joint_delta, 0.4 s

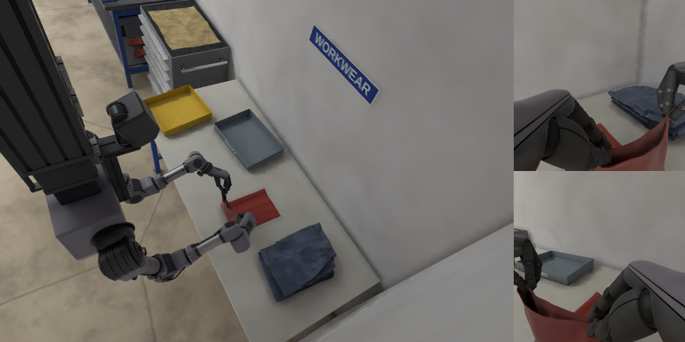R joints 13 -5 94 39 -67 -9, 560 -81 1017, 0 61 -79, 95 25 19, 0, tips 14 38 125, 21 51 126, 5 51 127, -11 47 122, -28 48 109. L joints 14 -6 93 38 -67 -9, 561 77 1016, 0 -60 -80, -95 26 -20, 0, tips 14 -40 125, 21 -50 126, 5 -49 126, -11 -47 122, -28 -48 109. Torso joints 626. Base. Camera 101 -626 2415, 39 43 -81, 86 -48 16

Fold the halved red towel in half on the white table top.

R570504452493476530500t503526489i499487495m500489494r500500500l500500500 L571502449492477531500t504474489i499516493m500508496r500500500l500499500
